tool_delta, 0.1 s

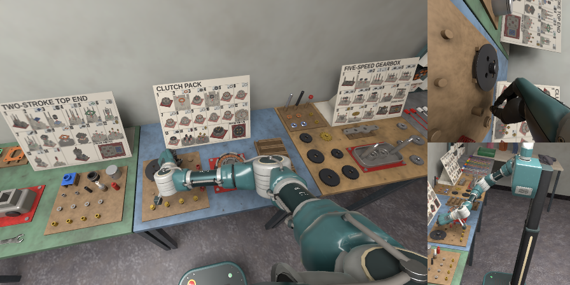R -157 685 414, 42 70 58, -81 -1 59, 0, tips 15 38 125, 16 54 126, 6 45 65, -10 42 58, -22 41 52. Base. Head -11 53. Camera 1528, 0 80 60, 100 0 0

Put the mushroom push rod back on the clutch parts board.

R499500506496500496500t501508498i501492498m500500500r500499501l501499501 B500500500
